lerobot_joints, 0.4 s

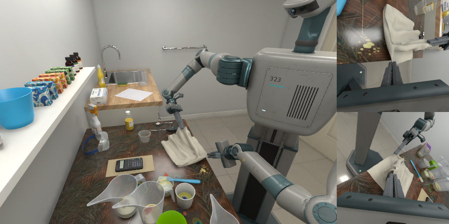R joints 91 144 -134 105 134 -69 -160, 27 -494 900, 39 70 -60, 89 -12 44, 3. L joints 53 -6 -119 115 33 -40 109, 100 -268 832, -37 -64 -67, -33 -58 74, 3. Torso joints 796. Camera 862 -38 1508, -73 -50 -46, -56 83 0
{"right_j1.pos": 90.6, "right_j2.pos": 144.2, "right_j3.pos": -133.6, "right_j4.pos": 105.3, "right_j5.pos": 133.9, "right_j6.pos": -69.1, "right_j7.pos": -160.3, "right_grip.pos": 2, "left_j1.pos": 53.4, "left_j2.pos": -6.1, "left_j3.pos": -119.1, "left_j4.pos": 114.8, "left_j5.pos": 33.3, "left_j6.pos": -40.3, "left_j7.pos": 108.6, "left_grip.pos": 2, "t1.pos": 796.3}

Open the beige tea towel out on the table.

{"right_j1.pos": 89.9, "right_j2.pos": 142.7, "right_j3.pos": -132.9, "right_j4.pos": 104.8, "right_j5.pos": 135.2, "right_j6.pos": -69.0, "right_j7.pos": -160.1, "right_grip.pos": 3, "left_j1.pos": 54.1, "left_j2.pos": -6.1, "left_j3.pos": -118.2, "left_j4.pos": 116.3, "left_j5.pos": 33.8, "left_j6.pos": -41.5, "left_j7.pos": 109.0, "left_grip.pos": 4, "t1.pos": 796.1}
